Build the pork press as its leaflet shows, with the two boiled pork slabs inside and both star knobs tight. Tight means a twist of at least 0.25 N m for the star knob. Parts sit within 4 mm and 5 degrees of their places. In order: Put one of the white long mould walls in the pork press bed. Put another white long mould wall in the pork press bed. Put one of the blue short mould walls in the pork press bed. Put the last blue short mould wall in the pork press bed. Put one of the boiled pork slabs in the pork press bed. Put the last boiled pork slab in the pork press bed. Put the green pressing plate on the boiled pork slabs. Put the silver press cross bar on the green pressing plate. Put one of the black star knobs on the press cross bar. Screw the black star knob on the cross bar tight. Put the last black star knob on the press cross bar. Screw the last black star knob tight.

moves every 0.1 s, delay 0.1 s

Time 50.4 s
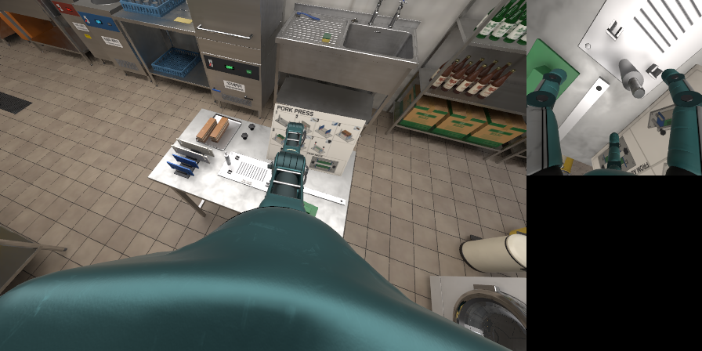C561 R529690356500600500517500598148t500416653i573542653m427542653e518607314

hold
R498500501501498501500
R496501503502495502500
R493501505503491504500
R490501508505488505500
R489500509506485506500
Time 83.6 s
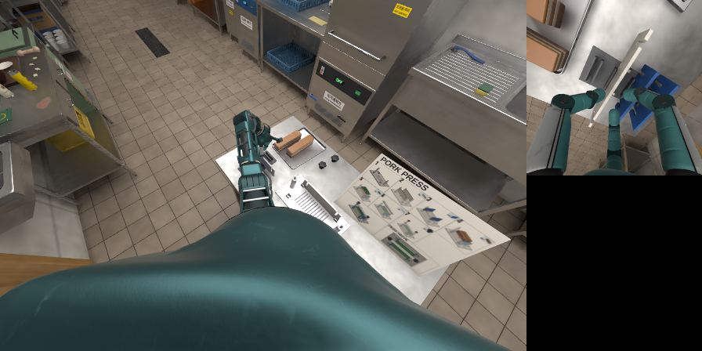C561 R496674380499600500420499440032t500476652i521512652m480512652e492620304

R499517499
R499517500
R500518499
R500517500
R501514500
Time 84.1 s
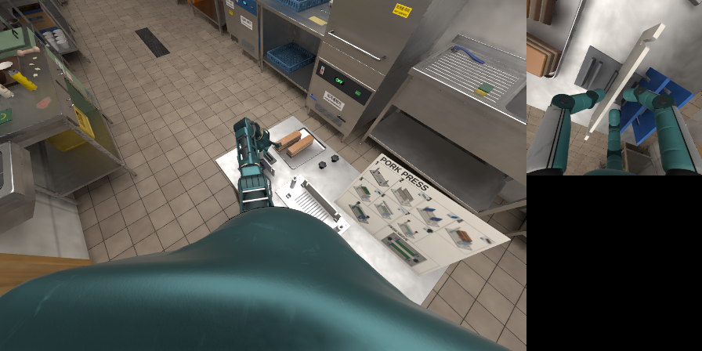C561 R496683379500600500420500440032t500476652i521512652m480512652e492621304

R500510500
R500505500
hold
hold
Rt500503500i498499500m502499500
Rt500505500i497498500m504498500
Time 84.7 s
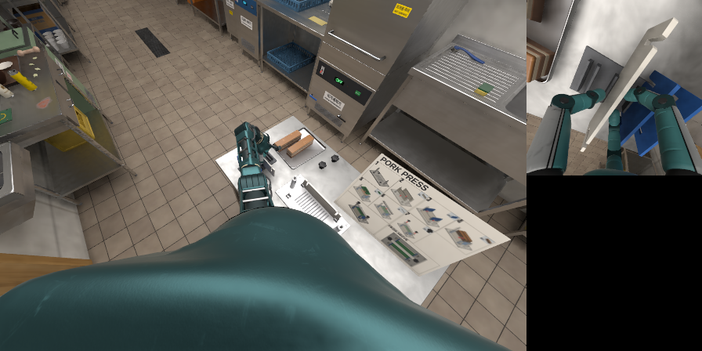C561 R496686380500600500420500440031t500476652i521512652m480512652e492620304

Rt500505500
Rt500505500i496498500m504498500
Rt500505500i496498500m504498500
Rt500505500m504498500
Rt500505500i496498500m504498500
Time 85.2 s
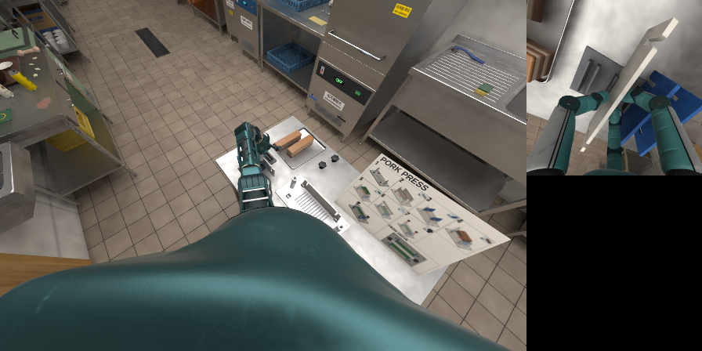C561 R496686380500600500420500440017t500484652i516509652m485509652e492620304

Rt500505500i496498500m504498500
Rt500505500i496498500m504498500
Rt500500499i496498500m499500500
Rt500499499i496497500
Ri495497499
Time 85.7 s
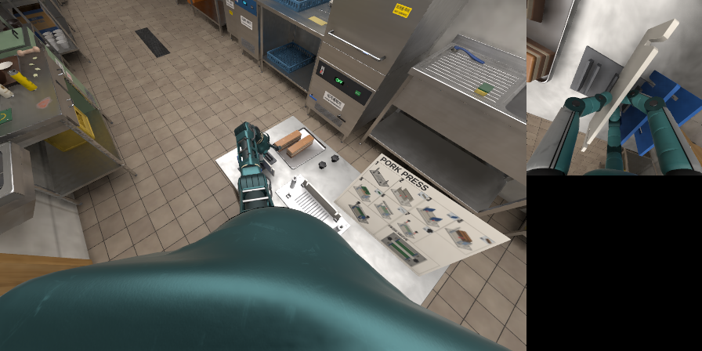C561 R496686380500600500420500440012t500486653i512507653m487508653e492620304

Rt500502499i499499499m502499499
Rt500514493i487492491m516491491
Rt500524486i475485480m528484480
R501499500t500530480i467481470m533481472
R501494500i471483474m527484476
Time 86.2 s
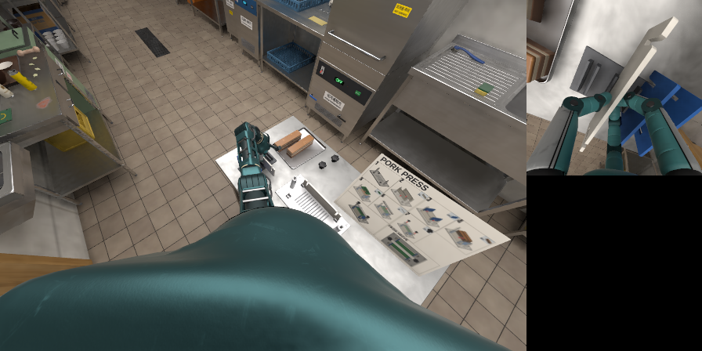C561 R496686379500600500420500440002t500487652i506504650m494504649e492620304

R501488500i471483473m528484474
R501484500m527484475
R501484499
R500485499
R499486499
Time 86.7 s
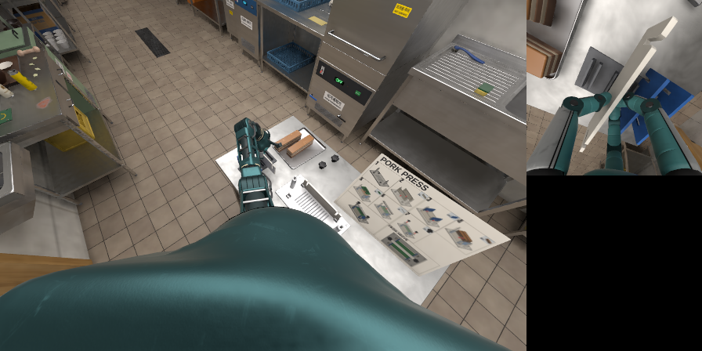C561 R496679379500600501420501440001t500487652i506503649m494503649e492621303

R499485498
R500485497
R502485495
R504486494
R505486490
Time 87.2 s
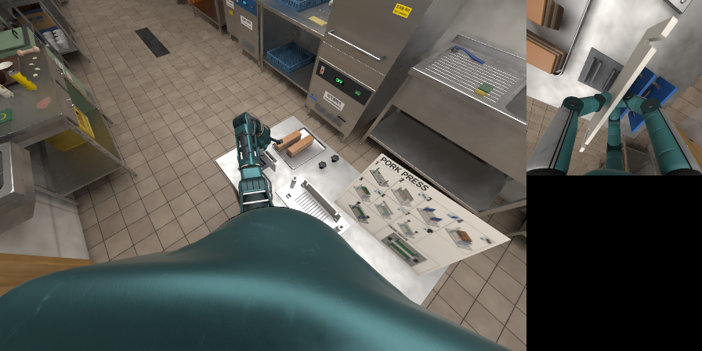C561 R497672377500600501420501440001t500487652i506503649m494503649e493623302

R506487486
R509486477
R512486470
R516489465
R520493465
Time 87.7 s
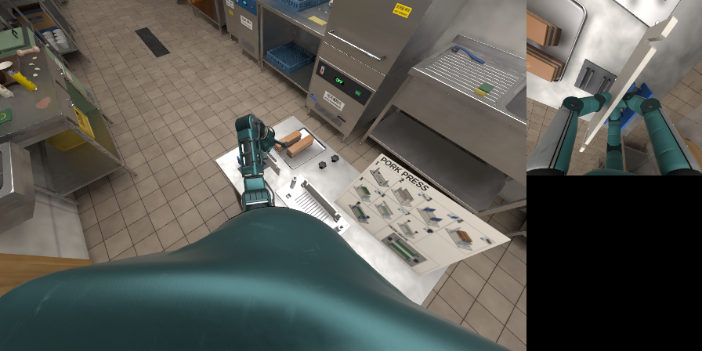C561 R502665365500600501420501440001t500487652i506503649m494503649e496630292

R523496466
R524498468
R524499468499500500500i472484474
R524499467
R524499466
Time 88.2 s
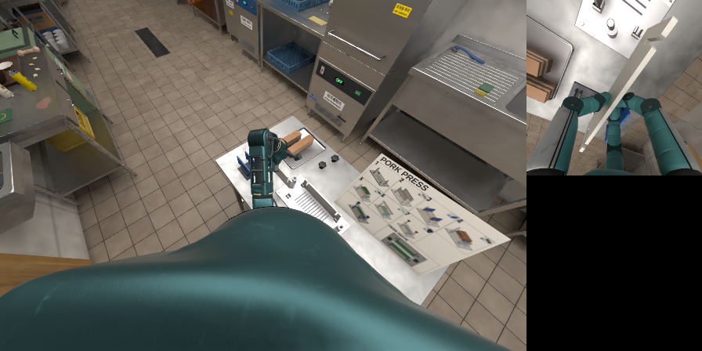C561 R514664348500600501420500440001t500487652i506503649m494503649e501638279

R524499466
R524500466
R524500467
R525500467
R526500468
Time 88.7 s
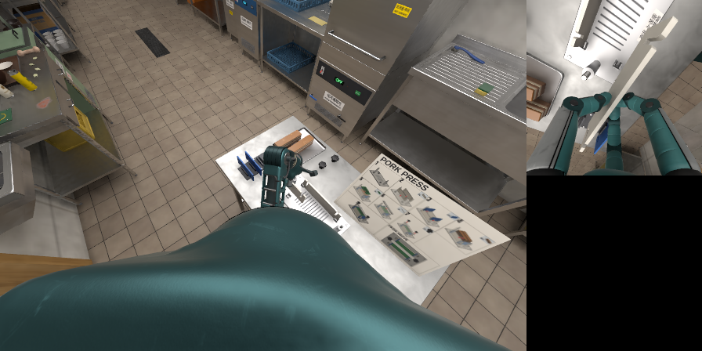C561 R526664331500600501420500440001t500487652i505503649m494503649e504642265

R526500468
R526499468
R525499468
R525501468
R523508470
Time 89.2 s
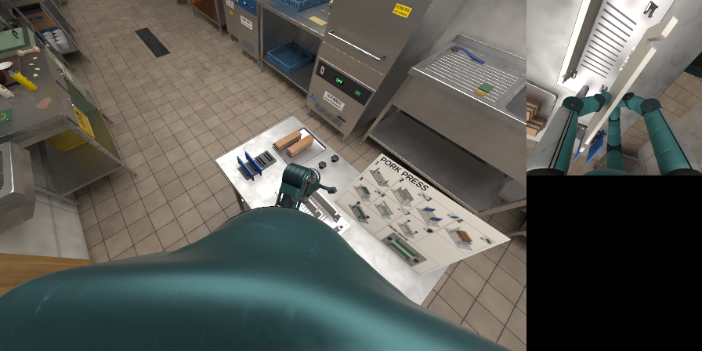C561 R539664315500600500420500440001t500487652i505503649m494503649e505644254

R520516473
R512527482
R505534491
R501532497
R500524500
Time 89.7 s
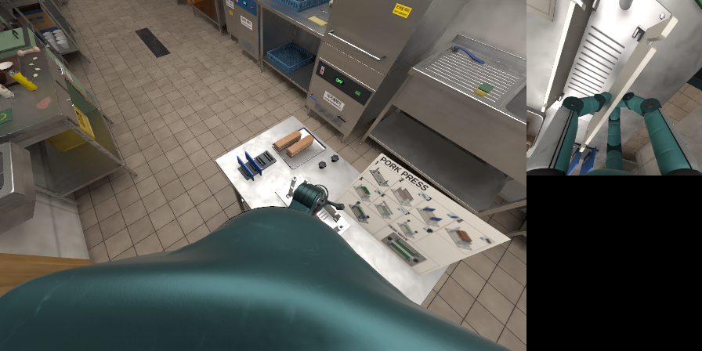C561 R545677307500600500420500440001t500487652i505503649m494503649e501645243

R500513500
R499505500
hold
hold
hold
hold
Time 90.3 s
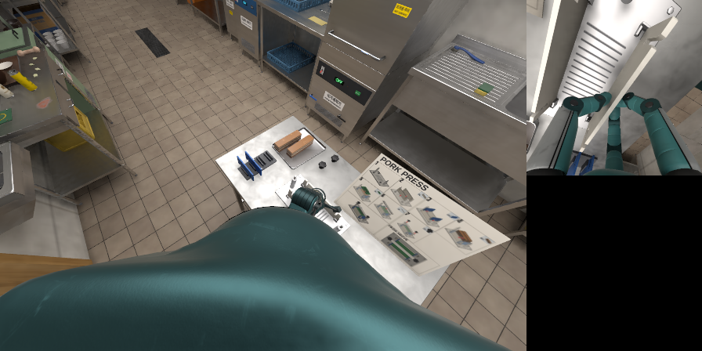C561 R545681307500600500420500440000t500487652i505503649m494503649e500645242

hold
R501501501
R502502501500500501500
R503502502501500501500
R502502502
R501502501
hold
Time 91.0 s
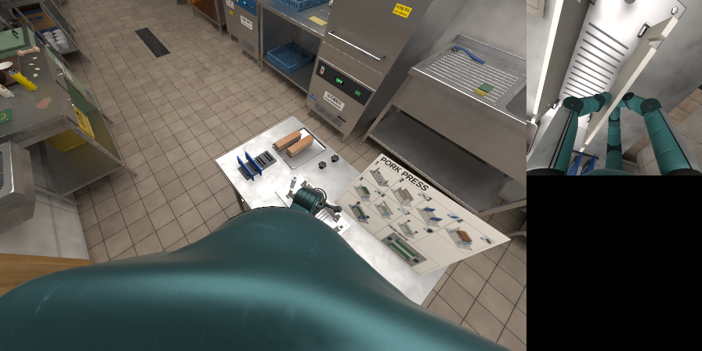C561 R546682307499600501420500440000t500487652i505503649m494503649e500645242

hold
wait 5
R500501500
R500502499
R500502498
R500501499
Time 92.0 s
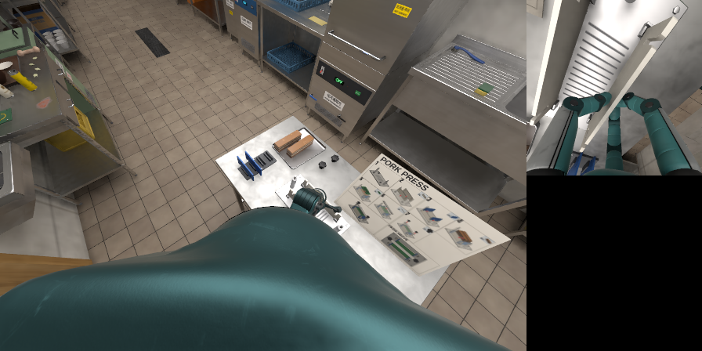C561 R546682307499600501420500440000t500487652i505503649m494503649e500645242

R500501500
R500502500
R500502500
R500502500
R500502500
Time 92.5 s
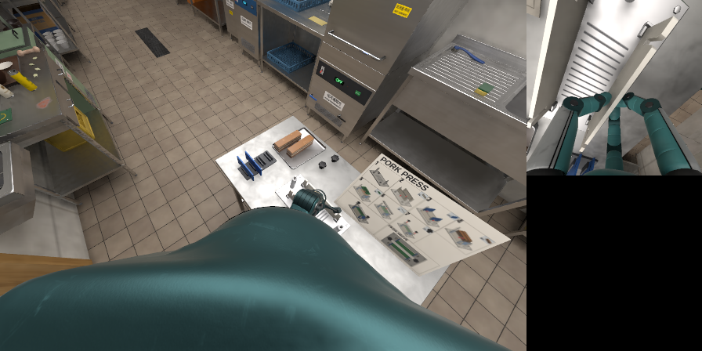C561 R546683307499600501420500440000t500487652i505503649m494503649e500645242

hold
R500502500
hold
R501502499
R501502499
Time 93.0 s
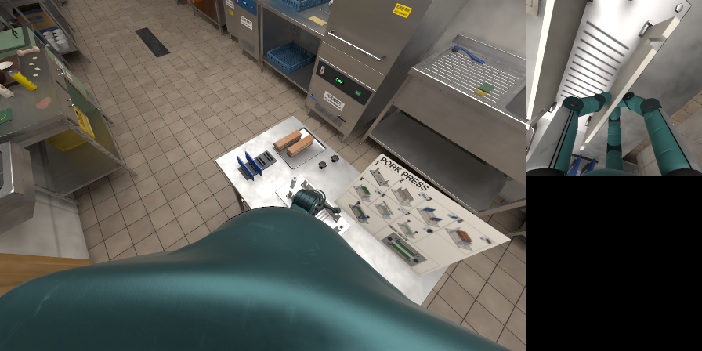C561 R546684307499600501420500440000t500487652i505503649m494503649e500645241

R501502499
R501503499
R501503499
R501503499
R501504499
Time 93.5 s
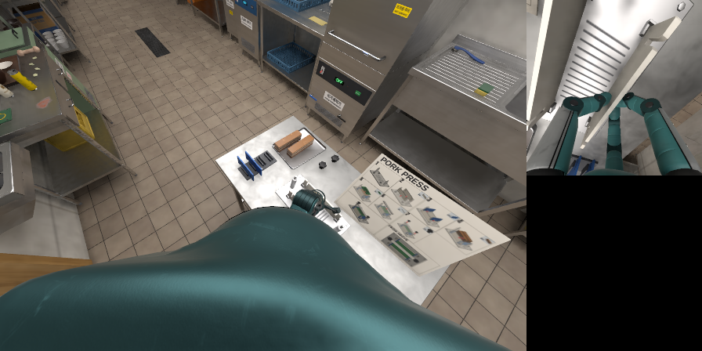C561 R546685307499600501420500440000t500487652i505503649m494503649e500645241

R501505499
R501500500
hold
hold
R500499500
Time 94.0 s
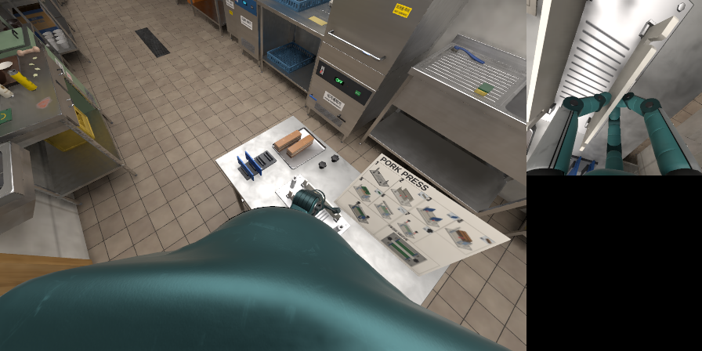C561 R545685307499600501420500440000t500487652i505503649m495503649e499645241

hold
hold
hold
R501500499
hold
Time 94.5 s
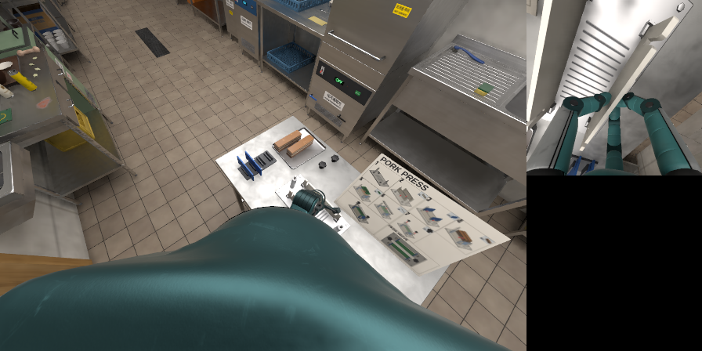C561 R546685307499600501420500440000t500487652i505503649m495503649e499645241

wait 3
R500500500
hold
R500501501
hold
R500501500
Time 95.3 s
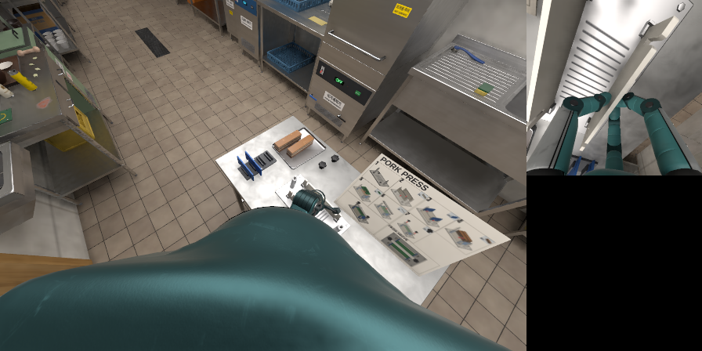C561 R546685307499600501420500440000t500487652i505503649m495503649e499645242

R500501500
R500502500
R500502500
R500502500
hold
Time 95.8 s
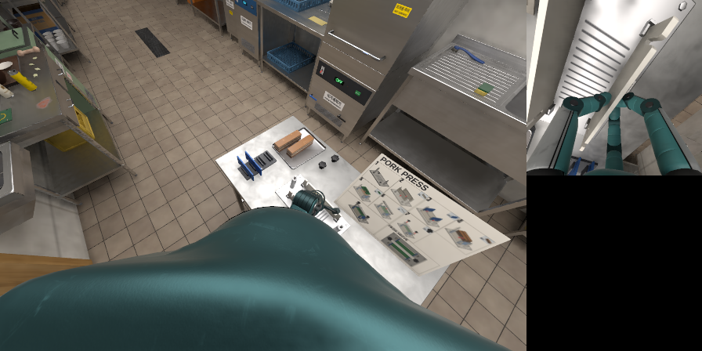C561 R546686307499600501420500440000t500487652i505503649m495503649e499645241

R500502501
hold
R500502501
R500503500
R500504500
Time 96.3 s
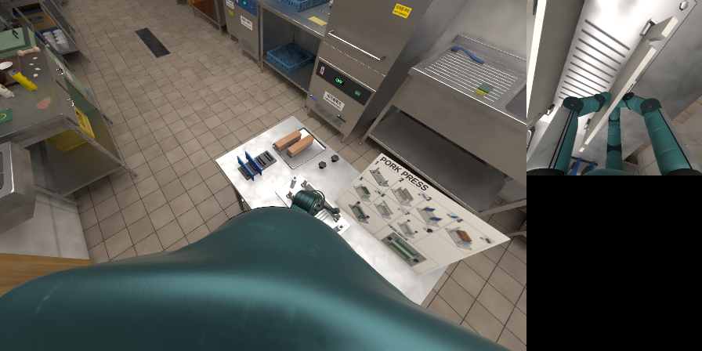C561 R546686308499600501420500440000t500487652i505503649m495503648e499645241

hold
R500505501
R500506501
R501500501500500500500
R500500501
hold
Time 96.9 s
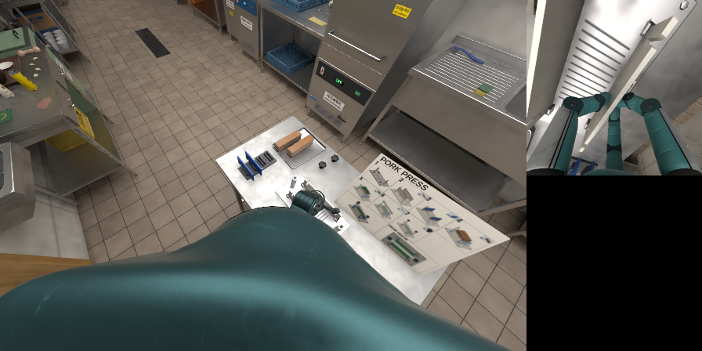C561 R546686308499600501420500440000t500487652i505503649m495503648e499645241

hold
hold
hold
hold
hold
hold
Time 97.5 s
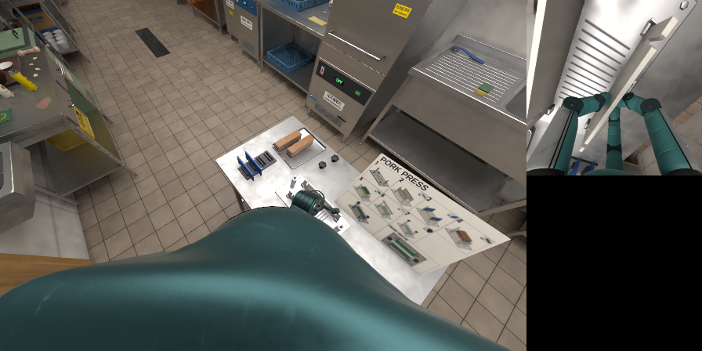C561 R546686307499600501420500440000t500487652i505503649m495503648e499645241

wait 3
Rt500516492i485491489m515491490
Rt500501500i499500500m501500500
Rt500499500i501500500m499500500
Rt500499500i501501500m499501500
Rt500499499i501501499m499501499
Rt500498499i502501499m498501499
